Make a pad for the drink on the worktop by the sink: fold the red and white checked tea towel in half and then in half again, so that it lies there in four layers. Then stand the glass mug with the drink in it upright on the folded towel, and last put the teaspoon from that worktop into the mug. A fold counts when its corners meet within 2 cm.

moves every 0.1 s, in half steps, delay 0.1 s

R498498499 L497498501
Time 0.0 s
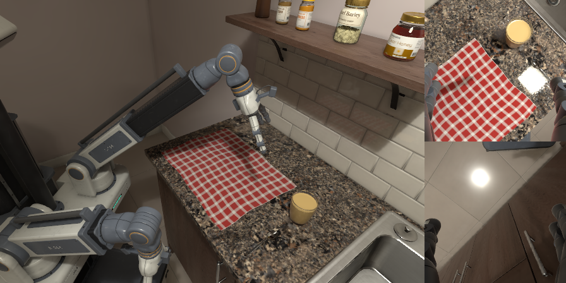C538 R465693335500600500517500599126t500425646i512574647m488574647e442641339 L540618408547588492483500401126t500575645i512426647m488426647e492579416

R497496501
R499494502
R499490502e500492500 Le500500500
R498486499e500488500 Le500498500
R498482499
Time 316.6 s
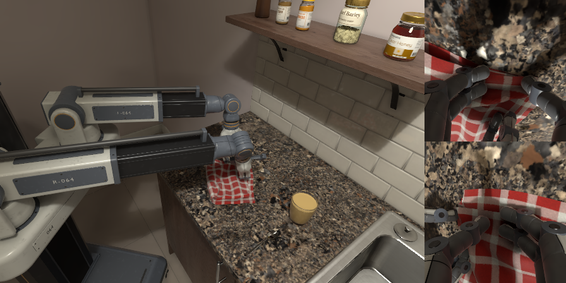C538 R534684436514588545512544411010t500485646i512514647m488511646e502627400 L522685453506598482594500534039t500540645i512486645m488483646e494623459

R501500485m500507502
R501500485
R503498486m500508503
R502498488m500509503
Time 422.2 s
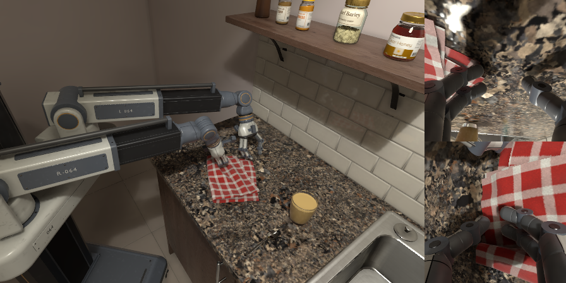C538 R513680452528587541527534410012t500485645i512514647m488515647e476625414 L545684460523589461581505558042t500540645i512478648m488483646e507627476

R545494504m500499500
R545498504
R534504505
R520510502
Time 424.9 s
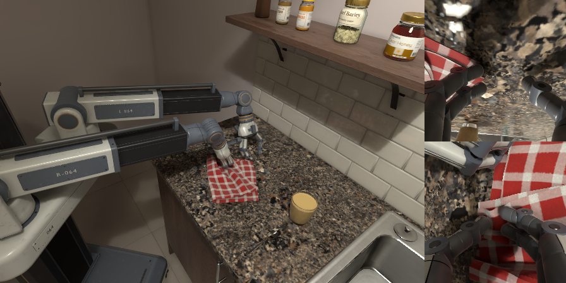C538 R517683452528587541527534410011t500485645i512514647m488514647e478627414 L545684460523589461581505558043t500540645i512478648m488483646e507627476

R486498497
R486498497
R486498497
R486498497
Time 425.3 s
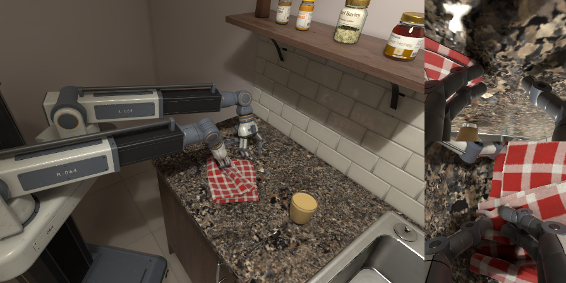C538 R514683451528587541527534410011t500485645i512514647m488514647e476627413 L545684460523589461581505558043t500540645i512478648m488483646e507627476

R487498495
hold
R496498498
hold
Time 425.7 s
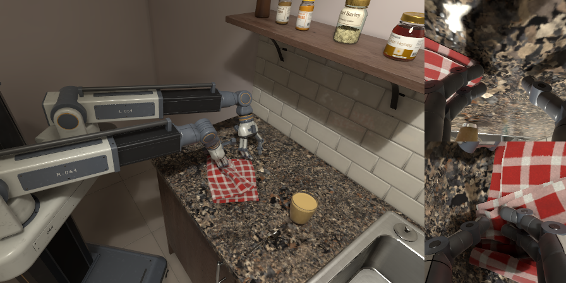C538 R512683451528587541527534410012t500485645i512514647m488514647e474627413 L545684460523589461581505558043t500540645i512478648m488483646e507627476

hold
R500486500
R503474499
R508468493m500499500
R516468488
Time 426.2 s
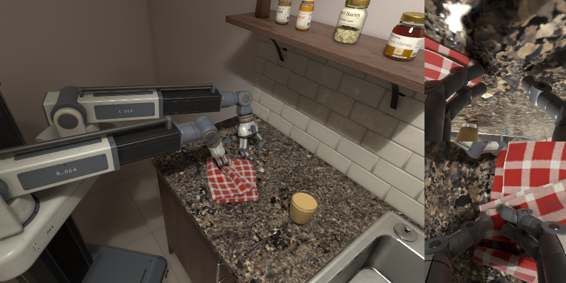C538 R513679450528587541527534410012t500485645i512514647m488515647e475623412 L545684460523589461581505558042t500540645i512478648m488483646e507627476

R528470479
R536472472502502501500
R538478473506510501500
R530488478508520502500
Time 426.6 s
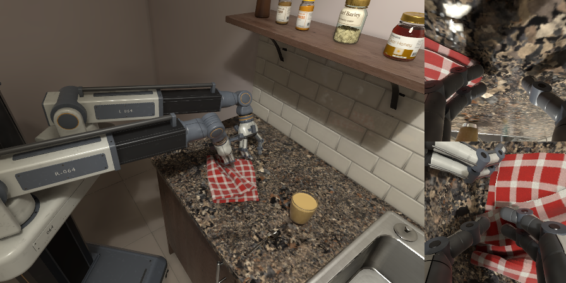C538 R520673445528586542524536410011t500485645i512514647m488514647e481619408 L545684460523589461581505558042t500540645i512478648m488483646e507627476

R527496480511530504500
R526500482513534505500
R525502484515534506500
R525502484514534503500
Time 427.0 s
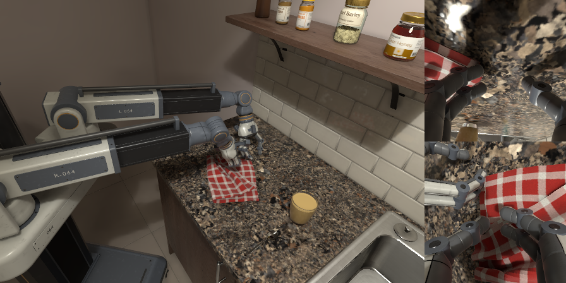C538 R526673442535584542501545411011t500485645i512514647m488514647e483621405 L545684460523589461581505558042t500540645i512478648m488483646e507627476

R525500484514534503500
R525500484513532505500
R526502485513532505500
R526502485514534503500
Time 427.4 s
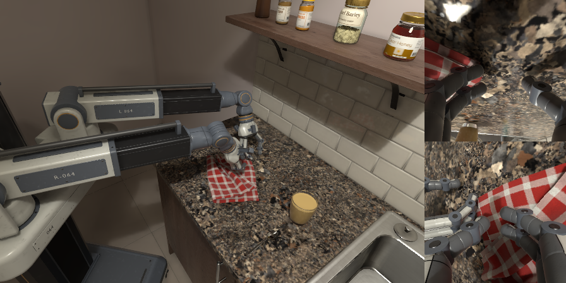C538 R532674438542581541478553418011t500485645i512514647m488514647e484623403 L545684460523589461581505558042t500540645i512478648m488483646e507627476

R524502486516534504500
R525504488513532505500
R532508492510524503500
R536512497506516501500
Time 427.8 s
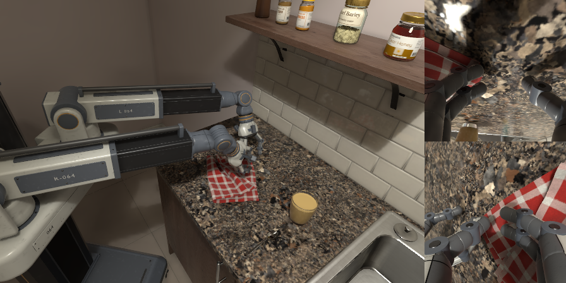C538 R539676436549578538459560431011t500485645i512514647m488514647e486625402 L545684460523589461581505558042t500540645i512478648m488483646e507627476

R538516500504508502500
R536518506
R524520506
R508522502
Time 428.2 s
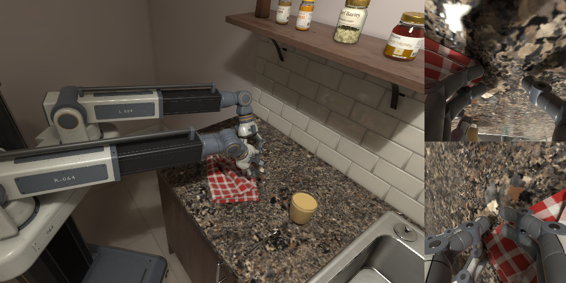C538 R546680437549578538456560433011t500485645i512514647m488514647e493629404 L545684460523589461581505558043t500540645i512478648m488483646e507627476

R500520500
R498514499
R497506501
Rm500501500
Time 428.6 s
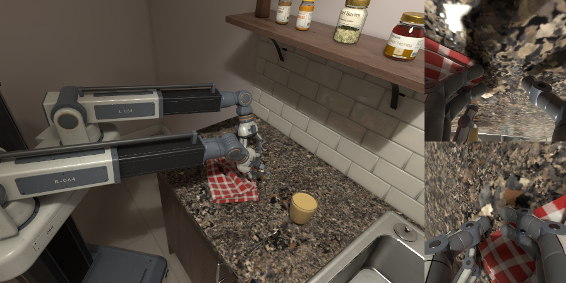C538 R546683437550578538456560433011t500485645i512514647m488513646e493632404 L545684460523589461581505558042t500540645i512478648m488483646e507627476

hold
R498500499
Rm500503501 L498500499
L498490499
L496478503
Rm500504501 L485470506
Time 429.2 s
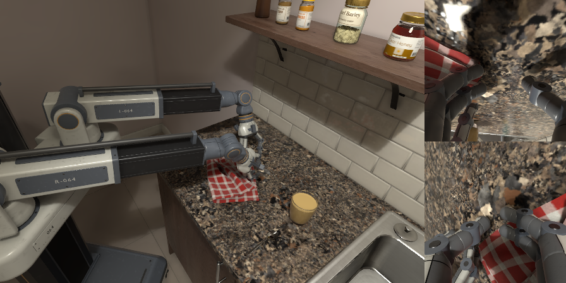C538 R546684437549578538456560433010t500485645i512514647m488512646e493632404 L545682460523589461581504558043t500540645i512478648m488483646e507625476

L473470508
Rm500505502 L460474510
L450478512
Rm500506502 L442486507
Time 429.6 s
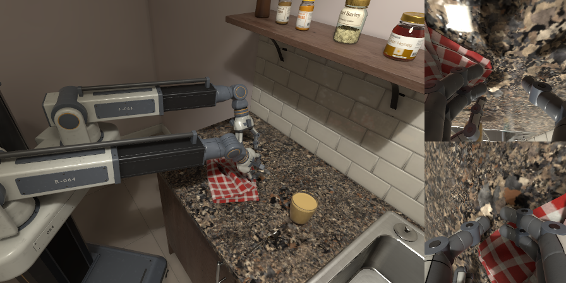C538 R546684437549578538456560433011t500485645i512514647m488512646e493632404 L537677462523589461581504558043t500540645i512478648m488483646e499621477

L437494502
L441498500
Rm500506502 L450498500
L470498500
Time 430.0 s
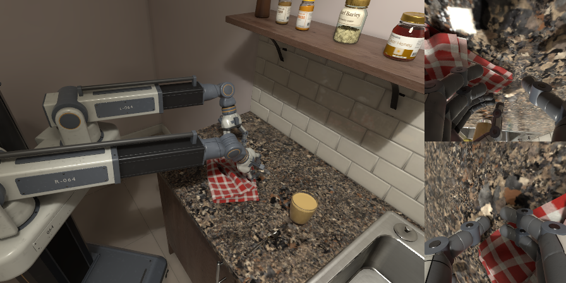C538 R546683437549578538456560433011t500485645i512514647m488513646e493632404 L525677463524589461581504558043t500540645i512478648m488483646e488620477

Rm500507502
hold
hold
L488502498
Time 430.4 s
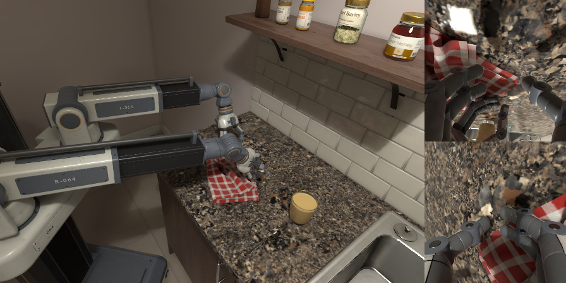C538 R546683437550578538456560433011t500485645i512514647m488513646e493632404 L524677463523589461581504558043t500540645i512478648m488483646e487620477

Rm500507502 L477508496
R498500499m500508502 L472514496
L475518496
Rm500508503 L484518496
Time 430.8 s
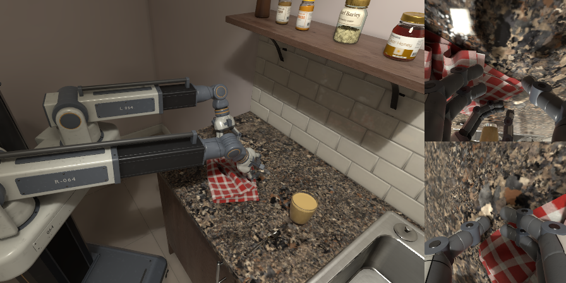C538 R546683437550578538456560433011t500485645i512514647m488513646e493632404 L519680462523589461581504558043t500540645i512478648m488483646e482623476

L493518496
L496516498
L498514499
Rm500508502 L498508499
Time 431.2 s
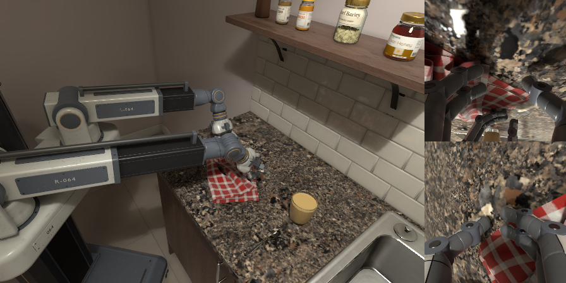C538 R546683437550578538456560433011t500485645i512514647m488513647e493632404 L519684462523589461581504558043t500540645i512478648m488483646e481626476

hold
Rm500508502
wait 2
L504502502
L509502505
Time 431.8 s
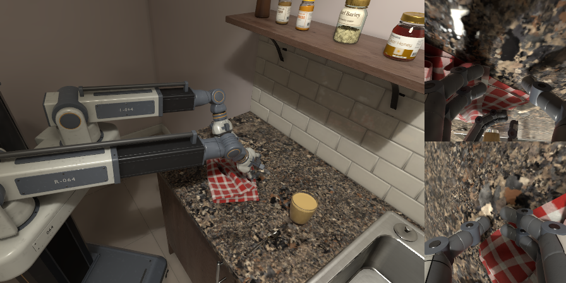C538 R546683437550578538456560433011t500485645i512514647m488513647e493632404 L519684462523589461581505558043t500540645i512478648m488483646e482626476

Rm500509502 L512502507
L513502505
L513502505
L514502503
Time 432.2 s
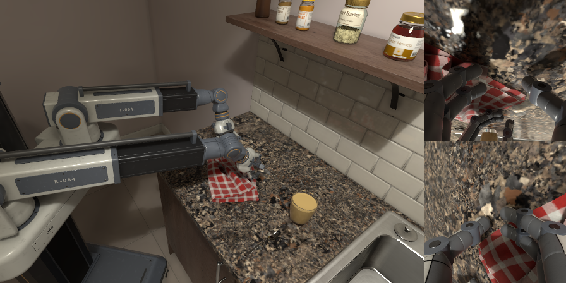C538 R546683437550578538456560433011t500485645i512514647m488514646e493632404 L521684463523589461581505558043t500540645i512477648m488483646e484626478

L515502501
L516502500
L518502501
L519502499
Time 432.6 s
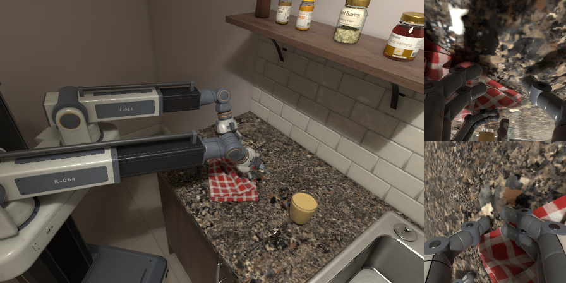C538 R546683437550578538456560433011t500485645i512514647m488514646e493632404 L525684464523589461581505558043t500540645i512477648m488483646e488626478

L519502499
L519502499
L519502499
L516502500
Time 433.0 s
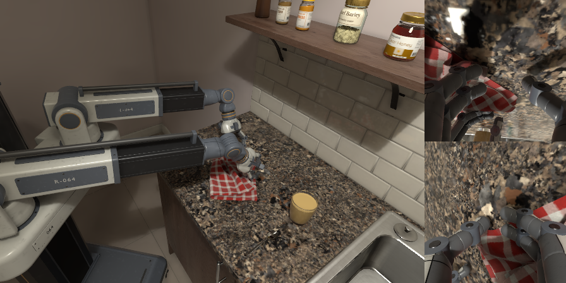C538 R546683437550578538456560433011t500485645i512514647m488514646e493632404 L529684464523589461581505558043t500540645i512477648m488483646e491626478

L510502499
hold
hold
hold
Rm500508503 L491502500
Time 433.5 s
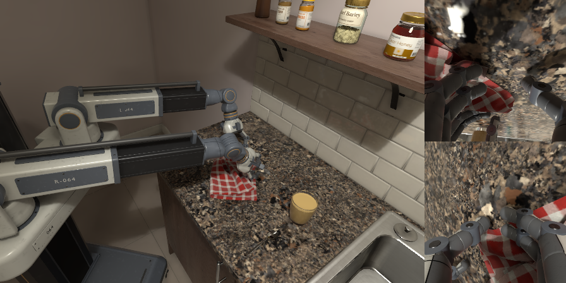C538 R546683437550578538456560433011t500485645i512514647m488514646e493632404 L530684464523589461581505558043t500540645i512477648m488483646e493626479

L482502499
L476502498
L476502498
L476502498
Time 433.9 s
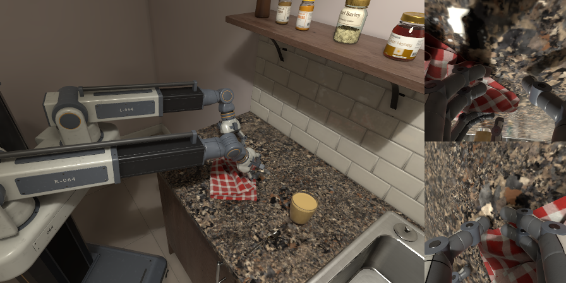C538 R546683437550578538456560433011t500485645i512514647m488514647e493632404 L526684464523589461581504558041t500540645i512481647m488483646e488626478

L476502498
L477502496
L478502495
L479502493
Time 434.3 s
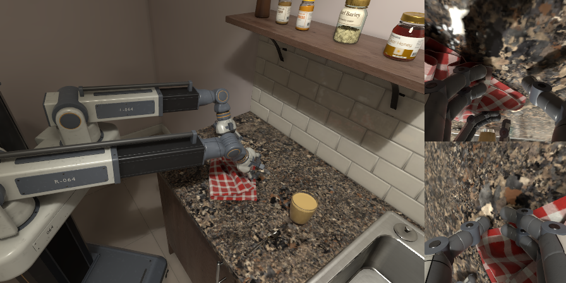C538 R546683437550578538456560433011t500485645i512514647m488514647e493632404 L521684463523589461581504558041t500540645i512482647m488483646e484626477

L481502494
Rm500509502 L485498494
L489492494
L496484498
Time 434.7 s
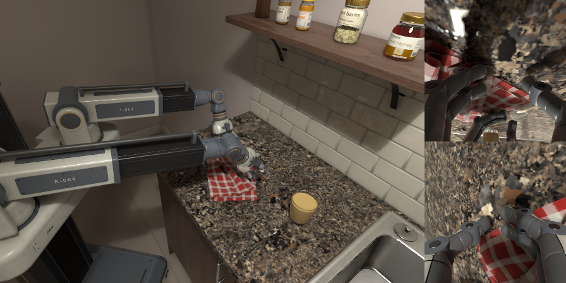C538 R546683437549578538456560433011t500485645i512514647m488514647e493632404 L518684462523589461581504558042t500540645i512480648m488483646e481626476

L504480502
L512480507
L518482510
L512488507
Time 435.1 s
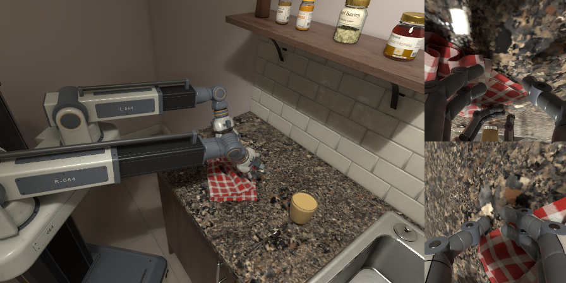C538 R546683437550578538456560433011t500485645i512514647m488514647e493632404 L521680464523589461581504558042t500540645i512479648m488483646e484623478

hold
hold
L496508503
L494518506
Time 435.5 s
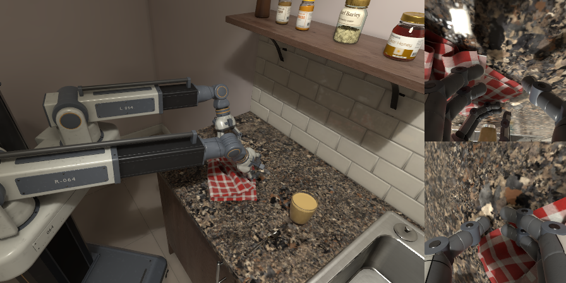C538 R546683437549578538456560433011t500485645i512514647m488514647e493632404 L521680464523589461581504558042t500540645i512479648m488483646e484623478

L495520504
L497516501
L503510499
Rm500508502 L506504501
